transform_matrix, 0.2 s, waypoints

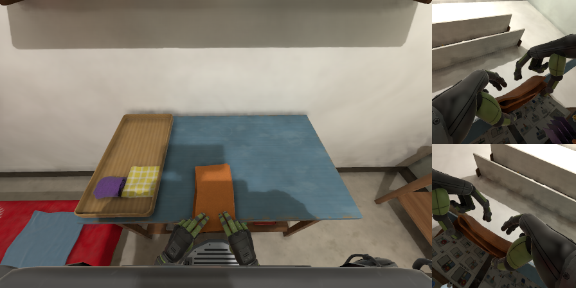R 234 -33 767, 81 37 -44, 40 19 90, 64, tips 15 7 125, 24 87 125, 6 86 125, -10 40 66, -21 39 60. L 230 52 766, 71 -56 -44, -34 27 -90, 62, tips 15 -9 124, 24 -86 125, 6 -86 125, -10 -40 66, -21 -39 59. Base. Head 0 51. Camera 94 0 1409, 62 0 -78, 0 -100 0
right matrix: -0.418 0.402 0.815 0.234 0.908 0.186 0.374 -0.033 -0.001 0.897 -0.443 0.767; gripper: 0.064; thumb: 0.015 0.007 0.125; index: 0.024 0.087 0.125; middle: 0.006 0.086 0.125; ring: -0.010 0.040 0.066; little: -0.021 0.039 0.060
left matrix: -0.620 -0.344 0.706 0.230 -0.785 0.268 -0.559 0.052 0.003 -0.900 -0.436 0.766; gripper: 0.062; thumb: 0.015 -0.009 0.124; index: 0.024 -0.086 0.125; middle: 0.006 -0.086 0.125; ring: -0.010 -0.040 0.066; little: -0.021 -0.039 0.059
base: 0.000 0.000 0.000
head: 0.002 0.899

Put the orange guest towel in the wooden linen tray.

right matrix: -0.418 0.401 0.815 0.231 0.908 0.186 0.375 -0.034 -0.001 0.897 -0.442 0.772; gripper: 0.058; thumb: 0.015 0.009 0.125; index: 0.024 0.085 0.126; middle: 0.006 0.085 0.125; ring: -0.009 0.040 0.066; little: -0.021 0.040 0.060
left matrix: -0.619 -0.344 0.706 0.227 -0.785 0.268 -0.559 0.053 0.003 -0.900 -0.436 0.772; gripper: 0.055; thumb: 0.015 -0.012 0.124; index: 0.024 -0.082 0.125; middle: 0.006 -0.082 0.125; ring: -0.010 -0.040 0.067; little: -0.022 -0.039 0.059
head: 0.002 0.897
